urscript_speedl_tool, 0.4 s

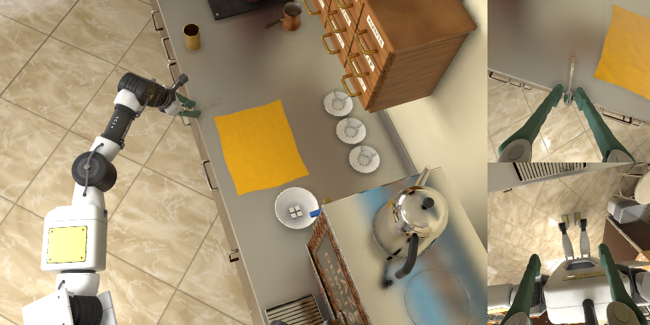R -20 1308 62, -34 93 -11, 31 1 -95, 124. L -182 1573 924, 48 84 25, 47 0 -88, 27. Camera 1591, 0 91 41, 100 0 0

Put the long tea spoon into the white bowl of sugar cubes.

speedl(in_tool([0.000, 0.000, 0.000, 0.00, 0.00, 0.00]), a=5) # right
rq_move(0) # right
speedl(in_tool([-0.017, -0.003, -0.003, 0.00, 0.00, 0.00]), a=5) # left
rq_move(198) # left
